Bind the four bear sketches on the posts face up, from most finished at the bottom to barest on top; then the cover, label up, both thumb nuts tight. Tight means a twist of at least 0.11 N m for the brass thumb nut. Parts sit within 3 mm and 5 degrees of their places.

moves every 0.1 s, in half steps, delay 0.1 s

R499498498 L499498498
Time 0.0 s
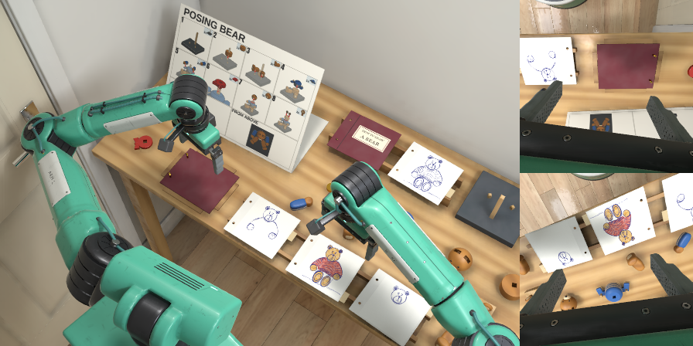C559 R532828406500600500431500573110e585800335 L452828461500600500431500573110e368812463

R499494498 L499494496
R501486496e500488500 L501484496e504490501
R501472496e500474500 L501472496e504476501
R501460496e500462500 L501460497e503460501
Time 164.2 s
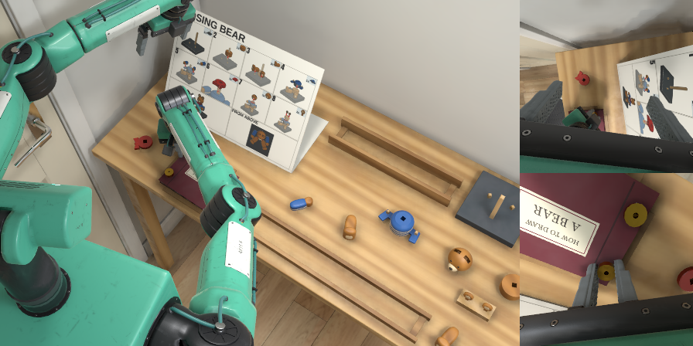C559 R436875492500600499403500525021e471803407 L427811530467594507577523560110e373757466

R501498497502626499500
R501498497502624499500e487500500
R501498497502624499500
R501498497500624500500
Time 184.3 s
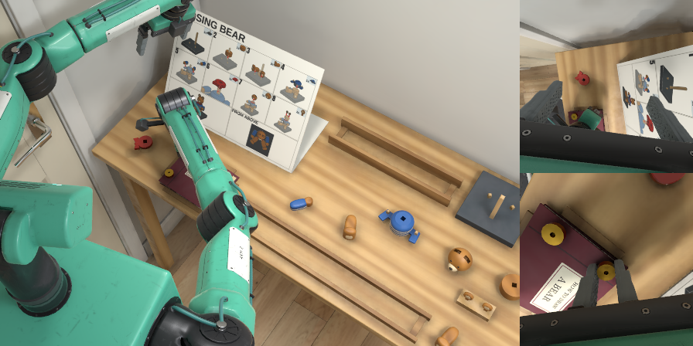C559 R436876491501600500475500597021e470806405 L427811530467594507577523560110e372757466

hold
R501498496500502500500
R501496496500524500500
R501496496500544500500
R501496496500538500500
hold
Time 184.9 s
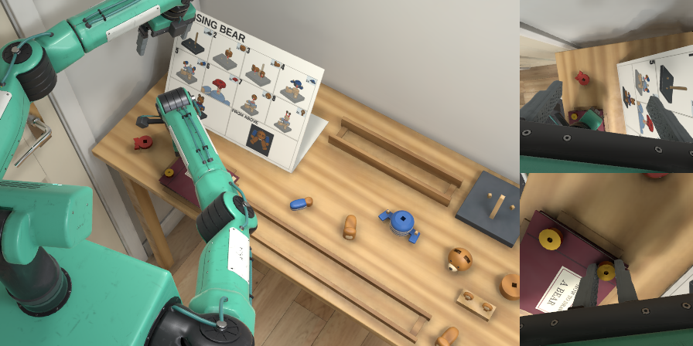C559 R436876491501600500493500600021e469807405 L427811530467594507577523560110e373757466

hold
hold
R501496496500502500539
hold
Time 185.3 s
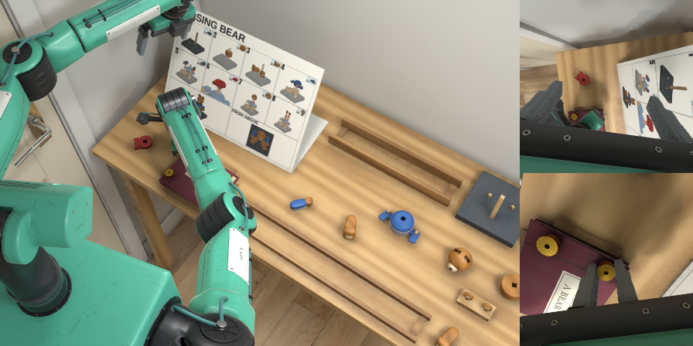C559 R436876491500600500496500600027e469807405 L427811530467594507577523560110e373757466

hold
hold
hold
hold
R503486497
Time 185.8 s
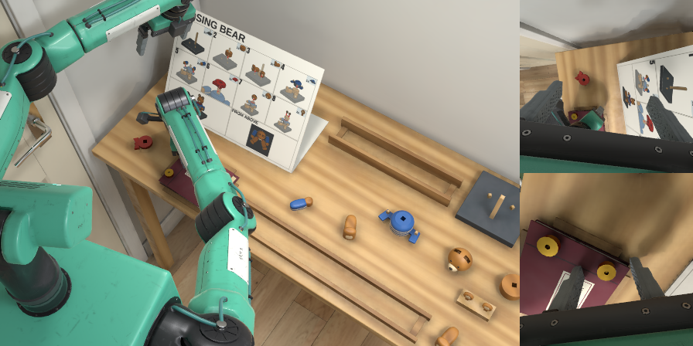C559 R436876491501600499497501600060e469806405 L427811530467594507577523560110e373757466

R503466497
R503442497
R502420495
R501408496
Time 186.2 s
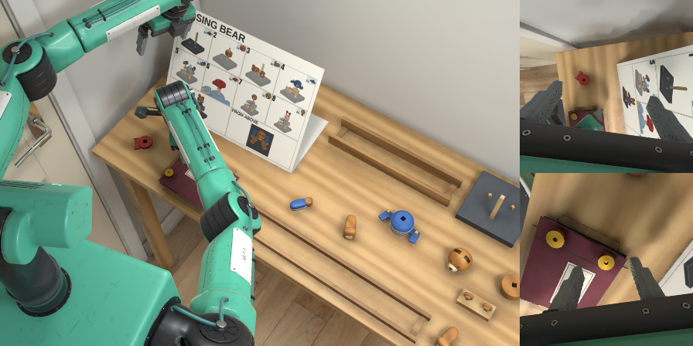C559 R436865491501600500497500600060e473806405 L427811530467594507577523560110e373757466

R501402497e521472516
R503412497500500500500e519470517
R502432495
R501458496
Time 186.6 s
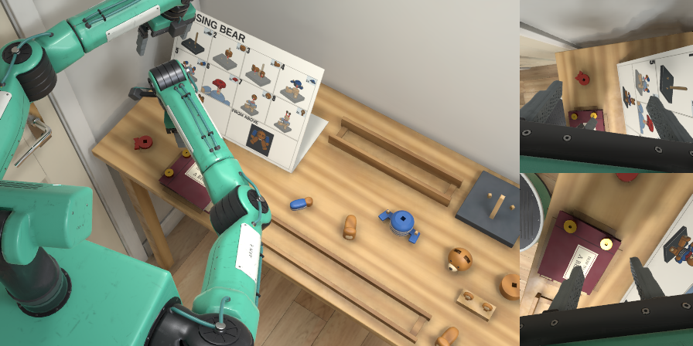C559 R436848491500600500497500600060e477802407 L427811530467594507577523560110e373757466

R501482496
hold
hold
hold
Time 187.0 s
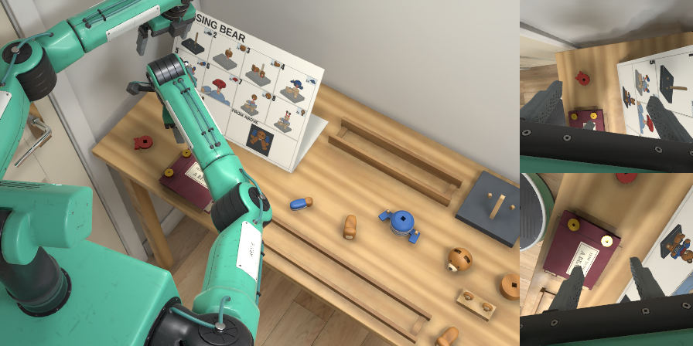C559 R436846491500600500497500600060e477802408 L427811530467594507577523560110e373757466

hold
hold
R503498497
hold
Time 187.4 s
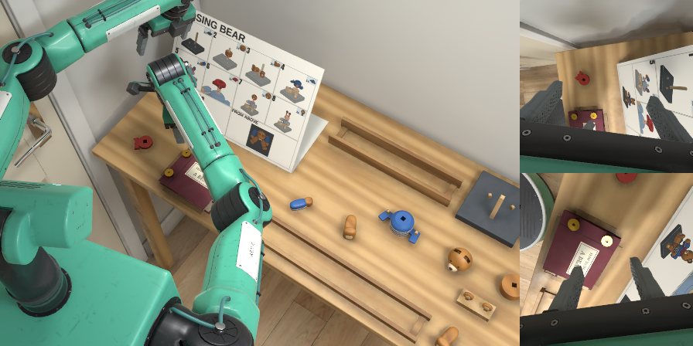C559 R436846491501600500497500600060e477802408 L427811530467594507577523560110e373757466

hold
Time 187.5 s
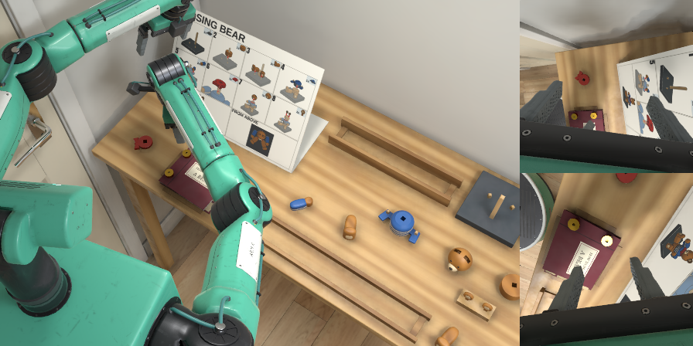C559 R436846491501600500497500600060e477802407 L427811530467594507577523560110e373757466

hold
hold
hold
hold
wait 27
done
